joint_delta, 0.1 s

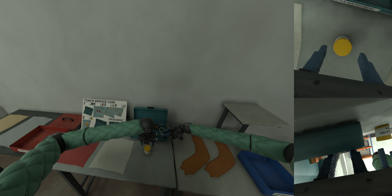R joints 57 57 -84 101 -35 35 -91, 716 -164 49, 9 92 -37, -100 9 0, 29. L joints 61 29 -80 120 58 -97 76, 596 -30 93, 11 -2 -99, -18 -98 0, 65. Torso joints 752. Camera 155 -8 717, 87 -4 -49, -5 -100 0

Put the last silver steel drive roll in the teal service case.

R497498501497500500497471
